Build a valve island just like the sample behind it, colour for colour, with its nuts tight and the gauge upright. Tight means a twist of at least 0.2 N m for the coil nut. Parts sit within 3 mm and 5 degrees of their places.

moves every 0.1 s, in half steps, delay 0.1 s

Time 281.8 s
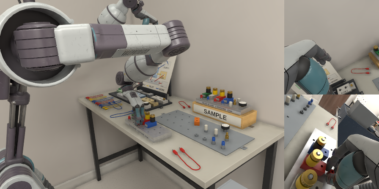C517 R486617517498600492540494408004t521545652i535569655m509568654e530511468 L514513589501600500421501438119t522514652i530370654m506370654e403525599

R500486500t500497500i500503500m500504500
R502470500t500495500i500507499m500508500
R506444498t500495500i499508499m500509500e507456489
R515426491t500497501i499505501m500505501
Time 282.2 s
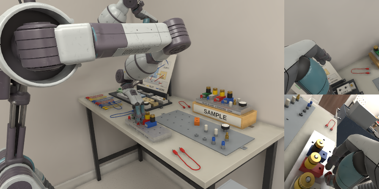C517 R487611517498600492540494408015t521540652i534576654m509576654e531506467 L514513589501600500421501438119t522514652i530370654m506370654e403525599

R535430479t500499501i499501501
R558452466498502500500
R583476452
R598492443500502502500
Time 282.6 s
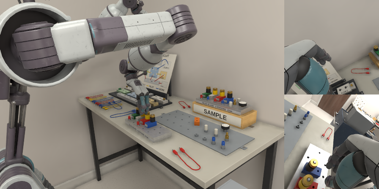C517 R495600512498600492539494408018t521539653i533577655m509577655e535498460 L513513589501600500421501438119t522514652i530370654m506370654e403525599

R604500438500502502500
R604500438e528484416
R602500441498502498500e522482420
R602498443e520484420
